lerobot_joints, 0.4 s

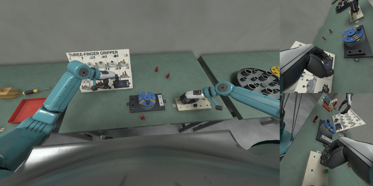R joints 15 71 -43 100 100 -42 -64, 352 -339 82, 2 -1 -100, 40 92 0, 14, tips 15 33 124, 24 63 126, 7 62 125. L joints 31 29 -31 104 49 -75 -12, 466 139 171, 0 0 -100, -65 76 0, 30, tips 15 -24 124, 24 -70 125, 6 -69 125. Torso joints 459. Base. Camera 96 -5 651, 53 -4 -85, -8 -100 0
{"right_j1.pos": 15.4, "right_j2.pos": 70.6, "right_j3.pos": -42.8, "right_j4.pos": 99.6, "right_j5.pos": 99.7, "right_j6.pos": -42.5, "right_j7.pos": -63.6, "right_grip.pos": 15, "right_thumb_x.pos": 15.1, "right_thumb_y.pos": 33.2, "right_thumb_z.pos": 124.3, "right_index_x.pos": 24.3, "right_index_y.pos": 62.6, "right_index_z.pos": 125.6, "right_middle_x.pos": 6.9, "right_middle_y.pos": 61.8, "right_middle_z.pos": 125.0, "left_j1.pos": 30.8, "left_j2.pos": 29.1, "left_j3.pos": -31.4, "left_j4.pos": 104.0, "left_j5.pos": 49.4, "left_j6.pos": -75.1, "left_j7.pos": -12.4, "left_grip.pos": 32, "left_thumb_x.pos": 15.3, "left_thumb_y.pos": -24.1, "left_thumb_z.pos": 124.4, "left_index_x.pos": 23.9, "left_index_y.pos": -69.5, "left_index_z.pos": 125.3, "left_middle_x.pos": 6.4, "left_middle_y.pos": -69.2, "left_middle_z.pos": 125.0, "t1.pos": 459.3, "forward.pos": 0.0, "left.pos": 0.0, "turn_left.pos": 0.0}

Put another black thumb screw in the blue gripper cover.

{"right_j1.pos": 23.8, "right_j2.pos": 63.3, "right_j3.pos": -44.4, "right_j4.pos": 97.5, "right_j5.pos": 97.1, "right_j6.pos": -56.5, "right_j7.pos": -72.8, "right_grip.pos": 0, "right_thumb_x.pos": 16.1, "right_thumb_y.pos": 46.1, "right_thumb_z.pos": 120.2, "right_index_x.pos": 22.9, "right_index_y.pos": 56.2, "right_index_z.pos": 123.6, "right_middle_x.pos": 6.0, "right_middle_y.pos": 55.8, "right_middle_z.pos": 122.6, "left_j1.pos": 30.8, "left_j2.pos": 29.1, "left_j3.pos": -31.4, "left_j4.pos": 104.0, "left_j5.pos": 49.4, "left_j6.pos": -75.1, "left_j7.pos": -12.4, "left_grip.pos": 32, "left_thumb_x.pos": 15.3, "left_thumb_y.pos": -23.8, "left_thumb_z.pos": 124.4, "left_index_x.pos": 23.9, "left_index_y.pos": -69.8, "left_index_z.pos": 125.3, "left_middle_x.pos": 6.4, "left_middle_y.pos": -69.7, "left_middle_z.pos": 125.2, "t1.pos": 459.3, "forward.pos": 0.0, "left.pos": 0.0, "turn_left.pos": 0.0}
